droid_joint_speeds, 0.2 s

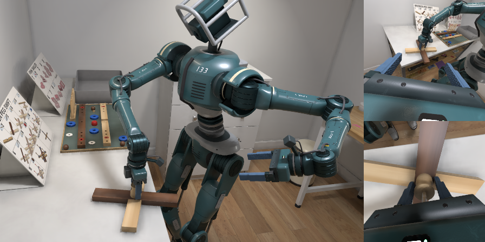R joints 76 -6 -107 72 -99 71 -85, 407 100 47, 0 0 -100, 23 97 0, 50. L joints 89 136 -101 113 -24 77 -96, 209 426 302, 49 -79 -37, -85 -53 0, 110. Torso joints 462. Base. Camera 838 882 796, -55 -71 -44, -81 58 10

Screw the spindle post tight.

[0.00, 0.00, 0.00, 0.01, 0.00, 0.00, -0.09, 0.54, 0.00, 0.00, 0.00, 0.00, 0.00, 0.00, 0.00, 0.00, 0.000, 0.000, 0.000, 0.00]
